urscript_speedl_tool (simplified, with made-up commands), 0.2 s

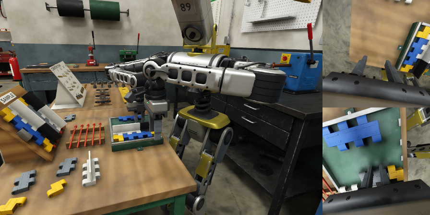R -99 366 785, 0 100 0, 95 0 30, 18. L -16 280 533, 0 100 0, -31 0 95, 52. Base. Camera 412, 1 34 94, 100 -2 0

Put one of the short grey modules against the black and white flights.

right: speedl(in_tool([-0.005, 0.001, 0.000, 0.00, 0.00, 0.00]), a=5)
right: rq_move(255)
left: speedl(in_tool([0.000, 0.000, 0.000, 0.00, 0.00, 0.00]), a=5)
left: rq_move(136)
set_base([0.000, 0.000, 0.00])
